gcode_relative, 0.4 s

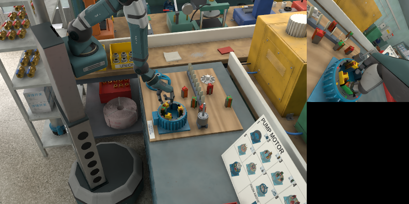R 328 -334 141, -5 -14 -99, 74 -67 6, 18, tips 15 24 124, 15 70 126, 6 44 74. Base. Camera -249 -1209 1113, 36 64 -68, 85 -52 -4

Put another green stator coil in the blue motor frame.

G91 G1 X96.2 Y-5.6 Z-15.4 A10.0 B-9.1 C-9.8 S22.6
M100 (thumb) 0.1 -2.0 0.0
M100 (index) 0.1 1.7 0.0
